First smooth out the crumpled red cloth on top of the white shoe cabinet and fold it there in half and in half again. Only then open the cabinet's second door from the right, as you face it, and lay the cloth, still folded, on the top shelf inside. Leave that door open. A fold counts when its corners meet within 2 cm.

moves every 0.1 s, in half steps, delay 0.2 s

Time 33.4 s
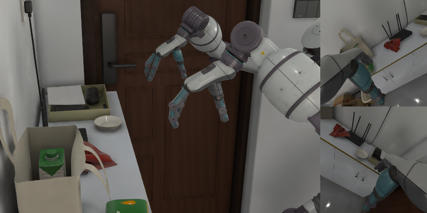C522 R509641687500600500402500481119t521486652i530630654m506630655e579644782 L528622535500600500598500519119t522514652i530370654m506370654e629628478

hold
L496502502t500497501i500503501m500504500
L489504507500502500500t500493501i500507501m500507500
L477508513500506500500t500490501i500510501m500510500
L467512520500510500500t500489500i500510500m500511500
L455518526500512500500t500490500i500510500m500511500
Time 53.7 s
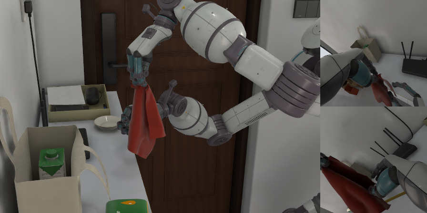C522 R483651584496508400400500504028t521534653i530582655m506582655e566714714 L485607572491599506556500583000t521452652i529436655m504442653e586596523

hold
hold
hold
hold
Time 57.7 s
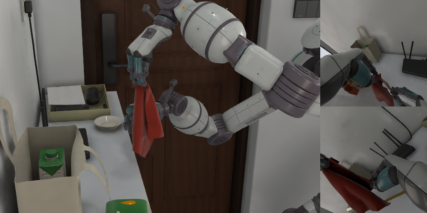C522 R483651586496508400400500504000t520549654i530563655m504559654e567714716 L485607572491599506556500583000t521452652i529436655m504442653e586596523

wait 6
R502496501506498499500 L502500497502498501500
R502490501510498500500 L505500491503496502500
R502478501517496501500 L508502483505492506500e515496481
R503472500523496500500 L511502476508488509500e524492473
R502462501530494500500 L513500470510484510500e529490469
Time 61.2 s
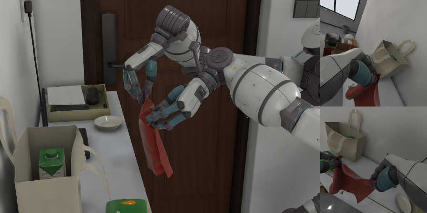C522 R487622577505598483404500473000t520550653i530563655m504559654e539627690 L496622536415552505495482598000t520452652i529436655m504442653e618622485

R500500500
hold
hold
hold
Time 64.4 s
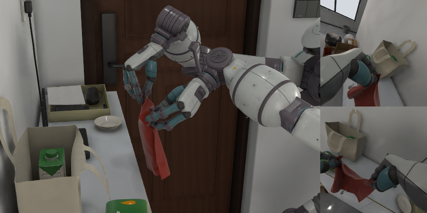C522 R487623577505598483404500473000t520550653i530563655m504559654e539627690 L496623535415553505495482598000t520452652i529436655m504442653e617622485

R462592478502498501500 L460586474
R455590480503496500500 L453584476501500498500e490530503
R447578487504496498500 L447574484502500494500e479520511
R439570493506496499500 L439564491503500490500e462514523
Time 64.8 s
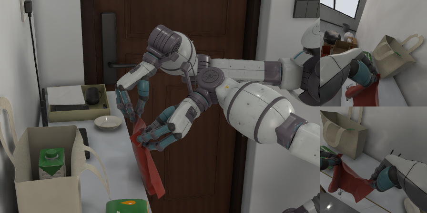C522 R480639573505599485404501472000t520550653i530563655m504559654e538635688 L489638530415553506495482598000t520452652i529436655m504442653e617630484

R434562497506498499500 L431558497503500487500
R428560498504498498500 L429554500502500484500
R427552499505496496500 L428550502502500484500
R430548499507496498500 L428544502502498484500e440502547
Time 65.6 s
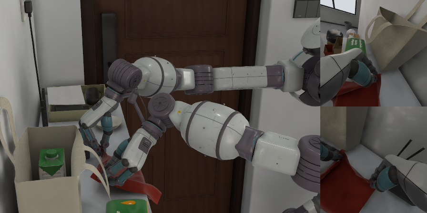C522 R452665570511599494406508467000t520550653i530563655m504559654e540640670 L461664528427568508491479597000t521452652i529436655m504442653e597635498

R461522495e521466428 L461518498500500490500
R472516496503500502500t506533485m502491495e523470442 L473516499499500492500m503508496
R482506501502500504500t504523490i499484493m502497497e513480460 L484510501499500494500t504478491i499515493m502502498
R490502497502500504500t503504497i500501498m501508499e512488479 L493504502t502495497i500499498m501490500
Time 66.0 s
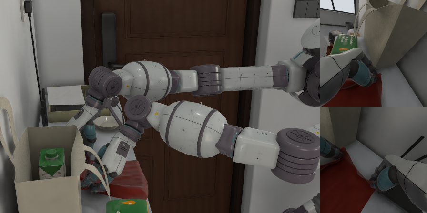C522 R441672570515599498407514466000t520550653i530563655m504559654e545633652 L450670527435575509489479597000t521452652i529436655m504442653e587635508

R492498497t501490500i499513501m501515501 Lt501508500i501486501m500482501
R497496498500500503500t501487501i498513499m501516501 L500496503500500500500t501510501i501488500
R496494499499500504500t501485501i498514499m501513501 L502494501t500512502i501489500m500488501
R494494501499500504500t500498501i500501500m501501501 L502492504t500503501i500499499m500498500
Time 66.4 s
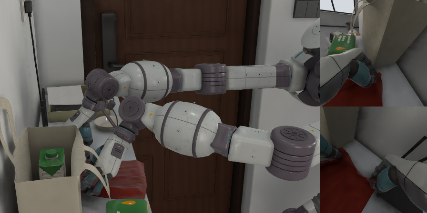C522 R438673570513599499407512466000t520551652i531565655m505564653e548629644 L447671527437577509489480597000t521451652i529433654m506436653e585635511

R493490499498500506500t501500500i500501500m500500501 L503488502t500503500i500498500m500498500
R494484498497500508500t500499500i501501500m500502500e489494537 L506482502m500498500
R494476501494500508500t500495500i500506500m500506500e486488547 L513472503t500505500i500495500m500495500
R498464503491500508500e482484549 L519460505
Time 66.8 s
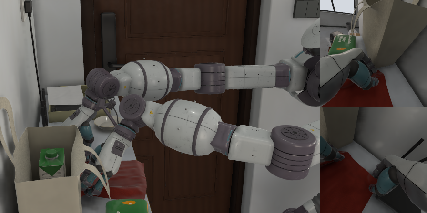C522 R437671569510599499406509466018t521539653i529577655m506577655e547630647 L448670528437577509489480597018t521461653i530423654m506423654e585634511

R509456507492500507500t500497500i500503500m500503500e483478565 L526452505500504497500
R525458514494500505500 L532452504502508494500
R546470526 L540462503503514490500
R558478533497500500500 L542472502503520487500
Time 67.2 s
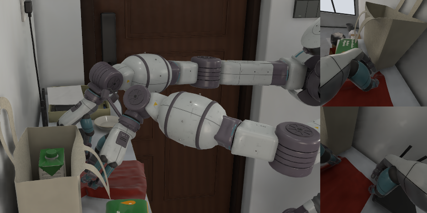C522 R436664569504600494406501466027t521535653i530582655m506582655e543626659 L452662529437577509489480597027t521466653i530418654m506418654e587631508

R555486530 L534484501501518488500
R541492522 L523490500502514491500
R520498510
L501502498
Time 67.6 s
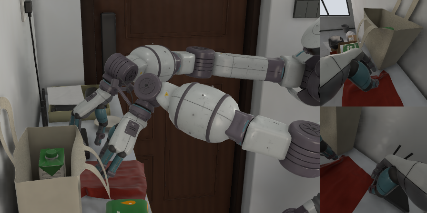C522 R447659576501600492406499466027t521534653i530582654m506582655e539624681 L461655530445582517499479598028t521466653i530418654m506418654e593628503

Le504492498
hold
R503498500
hold
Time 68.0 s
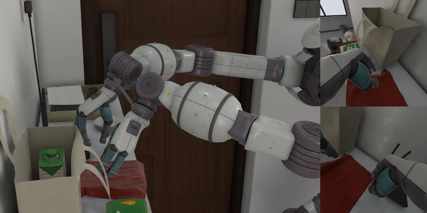C522 R450659577502600492406500466027t521534653i530582654m506582655e539624684 L462655530447583519502478598028t521466653i530418654m506418654e594627502

hold
R500502503500500497500t500498500i500501500m500501500 L497504500499500494500t500497500i500502500m500503500
R502500507 L494506501496500489500t500495500i500503500m500505500
R506498515497500500500 L489508501493500482500
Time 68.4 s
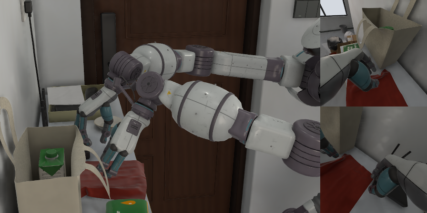C522 R450659577503600492406500466027t521534653i530582654m506582655e539624684 L462655530447583519502478598028t521466653i530418654m506418654e594627502

R508496522496500499500 L486512502491500475500t500496500i500503500m500503500
R509498525494502498500 L484514505488500470500t500498500i500503500
R511498521494502498500 L482516504486500469500t500495499m500502500
R510498523495502496500 L482516504486500469500t500501500i500499500m500501500
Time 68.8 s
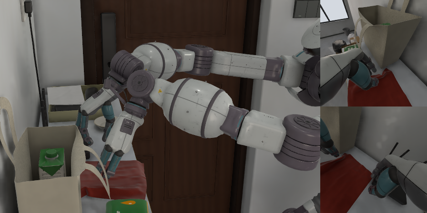C522 R451658580504599490406500466030t521533653i530583654m506583655e539624688 L461657529459590516499482598019t522461653i530421654m506423654e588625508

R510496523495500496500 L483516502486500472500t500499500i499500500
R510498523497500498500 L483516502486500472500t500493498i500505499m500502499
R510498520496500499500 L485518503488498473500t500501500i500500501m500499500
R506498515 L488524503490498480500t500501500i500499500m500500501
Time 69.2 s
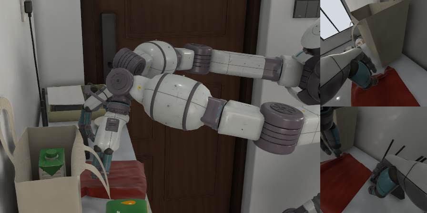C522 R454658584505599486406500467030t521533653i530583654m506583655e539625696 L458661530481598508497491600016t522460653i530422654m506424654e577622523

R505500509497500498500 L490530500491500488500t500505502i500499501m500499501
L494532498e489508517
R501498498 L497530498498500499500
L497522500
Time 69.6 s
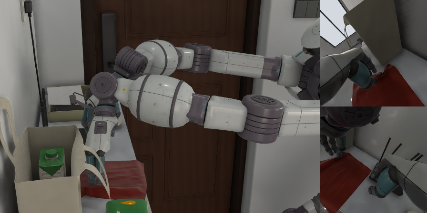C522 R455658588506598484406500467030t521533653i530583654m506583655e539626701 L456666530497600501495499600015t522459653i530423654m506424655e569623538

L497516500
R499500502 L497508500
L500504500
R500500500
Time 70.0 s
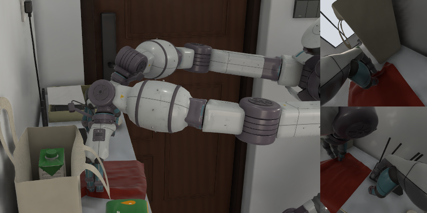C522 R455657588506598483406501467030t521533653i530583654m506583655e539626701 L455671530497600500495499600016t522461654i530424655m506424655e569625539

hold
hold
L500502500
L500504500
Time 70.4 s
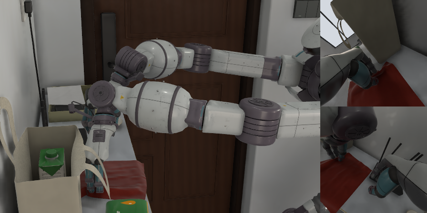C522 R455657588506598483406501467030t521533653i530583654m506583655e539626701 L455672530497600500495499600016t522461654i530424655m506424655e569625538

L500506500
L500506500
L500504500
L500504500
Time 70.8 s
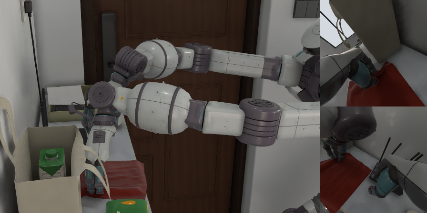C522 R455657588506598483406501467030t521533653i530583654m506583655e539626701 L455673530497600500495499600016t522461654i530424655m506424655e569625538

L500506500
L498506499i500499500m500499500
L498504499t500504500i500496500m500496500
L500504497t500507500i500493500m500493500
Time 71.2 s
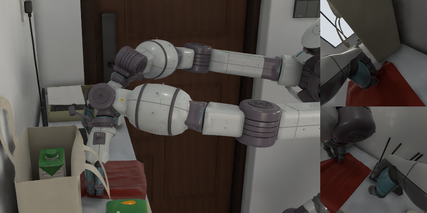C522 R455657588506598483406501467030t521533653i530583654m506583655e539626701 L455674530497600500495499600016t522461654i530424655m506424655e569626538

L501504496t500510500i500490500m500490500
L501504496t500511500i500489500m500489500
L501504496t500510500i500489500m500489500
L499506494i500491500m500491500
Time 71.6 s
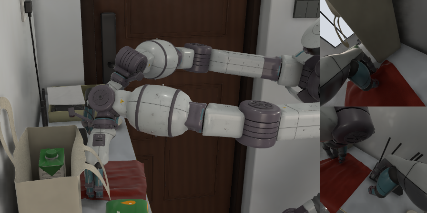C522 R455657588506598483406501467030t521533653i530583654m506583655e539626701 L455675529497600500495499600029t521467654i530418655m506417655e569627538

L499506494t500504500i500493500m500493500
L499504494t500502499m500495500
L499504494
L501506493t500502500i500498500
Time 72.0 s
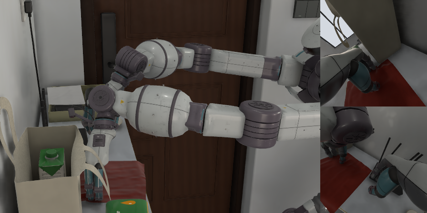C522 R456657588506598483406501467030t521533653i530583654m506583655e539626701 L455675528497600500495500600048t521475654i530407655m506407654e569627538

L501506493t500499500m500497501
L499504494t501493499i500503499m500501500
Lt501487498i500508499m500503500
L500506497t501483497i500511498m500505499
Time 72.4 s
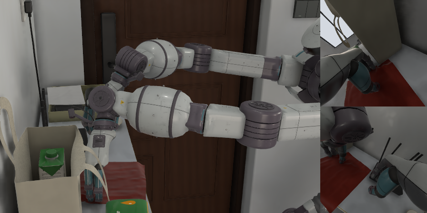C522 R456657588506598483406501467030t521533653i530583654m506583655e539626701 L455675527497600500495500600051t521476653i530405654m506405654e569627537

Lt500489498i500508499
Lt499511502i500495501m500500501
Li500491502m500498502
Li500490502
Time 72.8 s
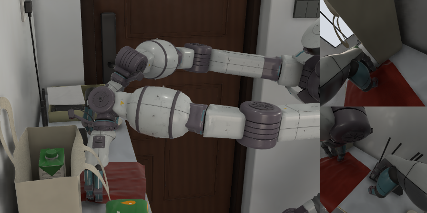C522 R456657588506598483406501467030t521533653i530583654m506583655e539626701 L455675527497600500495500600028t522461650i530415653m506409653e569627537

Lt500506501i500493502m500498502
Li500495501
Lt500501500
Li501498500m500498501
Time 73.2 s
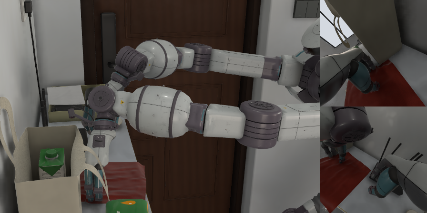C522 R456657588506598483406501467030t521533653i530583654m506583655e539626701 L455675527497600500495500600049t521476653i530406655m506408655e569627537

Li501500500
L500502497
L500492497i500501500m500497501
L501478498502502501500i500502499
L503462500502506501500i499502499m500500499
L510458500500516500500t500497500i500505500m500506499
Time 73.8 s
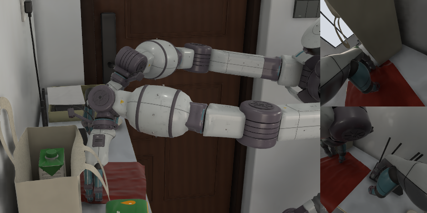C522 R455658588506598483406501467030t521533653i530583654m506583655e539626701 L455674527497600500496500600050t521476653i530405655m506406656e569627537

L516468502500528497500t500495500i500506500m500507499
L520482503500536497500i500505500
L524490506501542498500t500496500i500506500m500505500e542488429
L526492505501546498500t500496500i500505500m500504500
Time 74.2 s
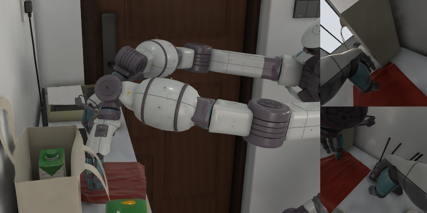C522 R455657588506598483406501467030t521533653i530583654m506583655e539626701 L457667527498600500508500600043t521474653i530410655m506411655e573623531

L526490505501546498500t500496500
R501500498502502501500 L524492506501546498500t500497499i500502499
R502502494 L520494503501546498500t501491498i500506498m500503499
R503506490504502501500 L514498498501546498500t500499500i500501500m500501500e540500452
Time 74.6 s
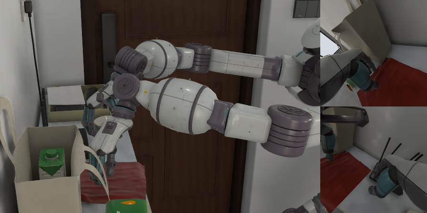C522 R455657588506598483405501467030t521533653i530583654m506583655e539626701 L463664529499600500543500590032t522469653i530417655m506416654e582622516

R504508485504502501500 L506498495501544498500t500496500i500502500m500501500
R505510481506502502500 L504498495502544501500t499503501i500497501m500499500
R505510481506504502500 L502500494502546501500m500499500
R507510478506504502500 L502502491502546501500
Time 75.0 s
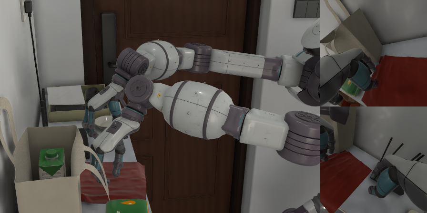C522 R456658586505599486405501469030t521533653i530583654m506583655e539625699 L466663528500600500568500573026t522465653i530419654m506418654e590622506

R504510478508504503500 L499502492502546501500e526512472
R506512476508504503500 L499502492503546500500t500501500
R507514475506504502500 L497504490503546500500
R506514472506504502500 L497508490503544500500
